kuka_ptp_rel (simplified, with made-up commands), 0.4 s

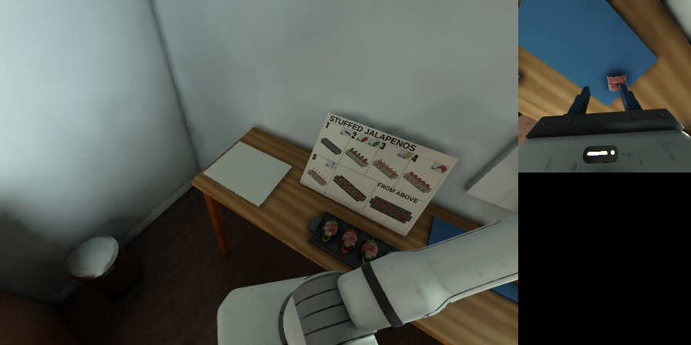R joints 87 52 77 0 52 -88, 98 -648 904, 0 1 -100, 2 -100 -1, 55. Torso joints 539. Base. Head -9 48. Camera 1 137 1569, 65 -11 -75, -16 -99 0

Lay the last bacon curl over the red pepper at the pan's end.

PTP_REL {A1 0.70, A2 4.68, A3 -7.25, A4 0.15, A5 2.97, A6 -3.76}
